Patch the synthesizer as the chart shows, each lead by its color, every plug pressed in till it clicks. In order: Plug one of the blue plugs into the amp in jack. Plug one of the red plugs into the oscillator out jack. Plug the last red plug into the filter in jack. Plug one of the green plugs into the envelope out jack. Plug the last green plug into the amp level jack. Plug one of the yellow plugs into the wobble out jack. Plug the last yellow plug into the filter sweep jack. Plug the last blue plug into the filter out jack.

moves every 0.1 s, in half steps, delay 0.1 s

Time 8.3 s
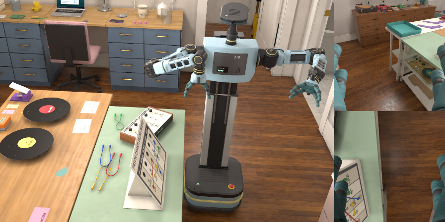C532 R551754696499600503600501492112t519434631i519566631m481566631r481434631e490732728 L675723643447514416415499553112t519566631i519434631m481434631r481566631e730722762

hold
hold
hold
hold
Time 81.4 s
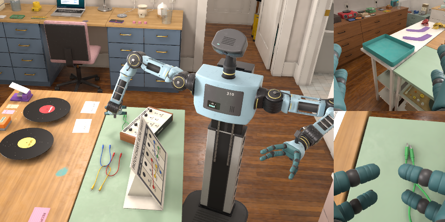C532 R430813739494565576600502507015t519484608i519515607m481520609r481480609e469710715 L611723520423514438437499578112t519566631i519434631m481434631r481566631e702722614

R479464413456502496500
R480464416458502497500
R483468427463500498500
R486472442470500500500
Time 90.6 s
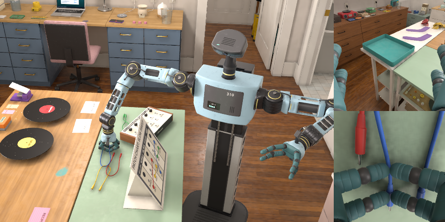C532 R429839676501600497400501493000t519493610i519508610m481509609r481493609e466727712 L610723520423514438437499578112t519566631i519434631m481434631r481566631e702723614

R502480501
hold
hold
hold
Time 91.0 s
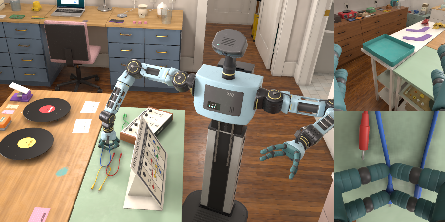C532 R429836676501600497400501493000t519493610i519508610m481509609r481493609e466725713 L611723520423514438437499578112t519566631i519434631m481434631r481566631e702723614

hold
Rt500505496i500493495m500494496r500505496
Rt500507494i500490492m500491493r500509494
R502490501r500509493
R502482501i500489492m500490492r500510493
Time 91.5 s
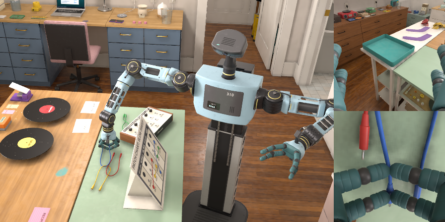C532 R429836676501600497400501493000t519494609i519507609m481509609r481493609e466725713 L610723520423514438437499578112t519566631i519434631m481434631r481566631e702723614

R502476501t500507495i500489492r500510492
R502476501m500489491r500511492
R502482501t500508494i500489491m500488490r500511491
Ri500488491r500512491
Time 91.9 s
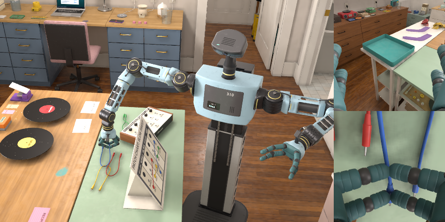C532 R429833676501600497400501493000t519494609i519507609m481509609r481493609e467723715 L611723520423514438437499578112t519566631i519434631m481434631r481566631e702723614

Rt500508493i500488490m500487489r500512490
Ri500487490r500513489
Rt500509493i500487489m500486488
R501498503
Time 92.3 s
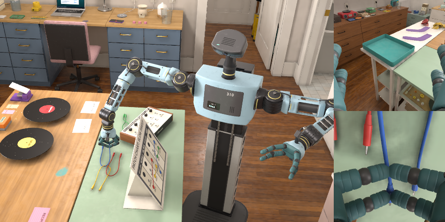C532 R429832676501600497400501493000t519494609i519506608m481509609r481493609e467723715 L610723520423514438437499578112t519566631i519434631m481434631r481566631e702723614

Rt500509492i500486488m500485487r500514488
hold
hold
R500498500e501504503 Le500494500
R502492501e501498503 L502492501e500488500
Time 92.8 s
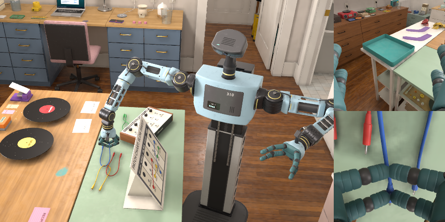C532 R429832676501600497400501493000t519494608i519506608m481509609r481493609e467723715 L610723520423514438437499578112t519566631i519434631m481434631r481566631e702723614

R502480501e501486503 L503480504e500478500
R502466501e502468501 L503466504e500466500
R501450503e501456503 L503450504e500456500
R502438501e503446504 L502440501e499450497
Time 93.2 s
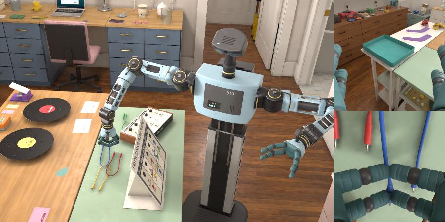C532 R429829676501600497400501493000t519494608i519506608m481509609r481493609e468720715 L610719520423514438437499578112t519566631i519434631m481434631r481566631e702719614

R502436501e503444504 L502438501e499448497
R502438501e501444503 L502440501e499448497
R502442501e500446500 L502442501e500446500
R501444503e500446500 L503444504e500446500
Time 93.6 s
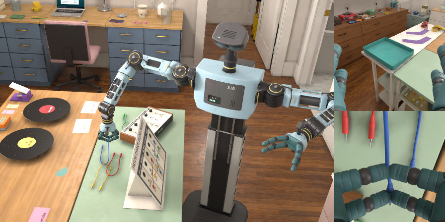C532 R429820676501600497400501493000t519494608i519506608m481509609r481493609e468711716 L610710520423514438437499578112t519566631i519434631m481434631r481566631e702711614

R501446503e500448500 L503446504e500446500
R501444503e500446500 L503444504e500446500
R502446501e498446499 L501446503e500444500
R502444501e499444497 L502444501e500442500
